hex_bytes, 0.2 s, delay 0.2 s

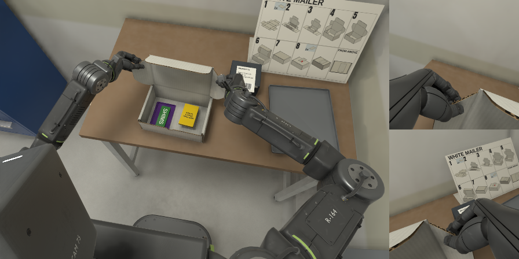R 92 652 475, -56 63 54, 74 10 66, 0, tips 13 31 104, 18 41 105, 4 42 104, -11 42 103, -23 42 92. L -173 652 537, 74 63 24, 37 -9 -92, 0, tips 13 -33 105, 18 -45 105, 4 -44 106, -11 -43 102, -22 -44 92. Base. Camera 1652, 1 91 42, 100 -1 0

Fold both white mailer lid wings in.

7EA73C84E6F58CE8FEFF98008008008008008008008008008008008008008008007F48C483B9388D86FDFFF8008008007F98127F180680D7EF800800800800800800800800800
